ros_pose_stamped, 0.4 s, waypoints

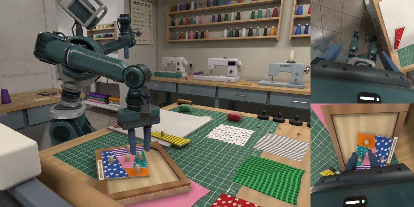R 265 -692 928, 1 0 -100, -95 -31 -1, 33. L 279 73 1171, 0 0 -100, 0 -100 0, 110. Base. Camera 202 -1263 1201, 18 95 -24, 98 -19 -1
right_pose: {position: {x: 0.2646, y: -0.6916, z: 0.9280}, orientation: {x: -0.811, y: 0.585, z: -0.003, w: 0.003}}
right_gripper: {position: 0.0328}
left_pose: {position: {x: 0.2787, y: 0.0734, z: 1.1706}, orientation: {x: 1.000, y: 0.000, z: 0.000, w: 0.000}}
left_gripper: {position: 0.1100}
base: {forward: 0.0000, left: 0.0000, turn_left: 0.000}

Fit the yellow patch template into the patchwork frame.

right_pose: {position: {x: 0.3290, y: -0.5605, z: 0.9392}, orientation: {x: -0.811, y: 0.585, z: -0.003, w: 0.004}}
left_pose: {position: {x: 0.2788, y: 0.0736, z: 1.1706}, orientation: {x: 1.000, y: 0.000, z: 0.000, w: 0.000}}
base: {forward: 0.0001, left: 0.0001, turn_left: 0.000}
